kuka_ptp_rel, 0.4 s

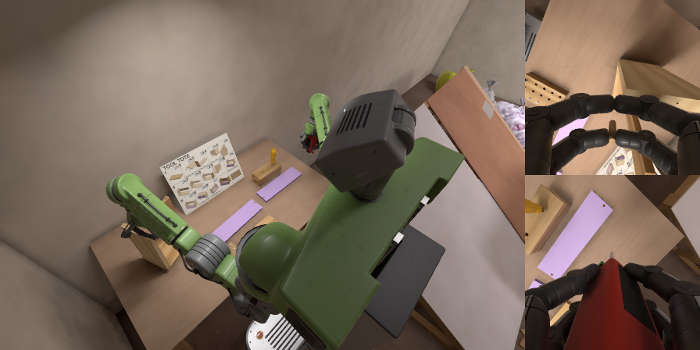R joints 39 10 89 11 51 -137 151, 465 -516 334, 1 -4 -100, -75 -66 2, 21, tips 19 -18 145, 18 19 146, -18 16 145, -18 -16 145. L joints 14 7 84 23 67 -156 -97, 548 309 343, -1 -1 -100, 87 50 -1, 0, tips 19 7 130, 18 -5 130, -18 -9 131, -18 10 130. Torso joints 837. Base. Camera -35 359 1158, 47 -49 -74, -70 -71 3

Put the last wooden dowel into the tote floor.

R: PTP_REL {A1 0.06, A2 -0.19, A3 -0.09, A4 0.19, A5 -0.11, A6 0.18, A7 -0.18}
R: GRIP(6.0)
L: PTP_REL {A1 2.72, A2 4.36, A3 -4.64, A4 -2.98, A5 -6.92, A6 8.18, A7 -8.15}
SET_torso({t1 1.4})
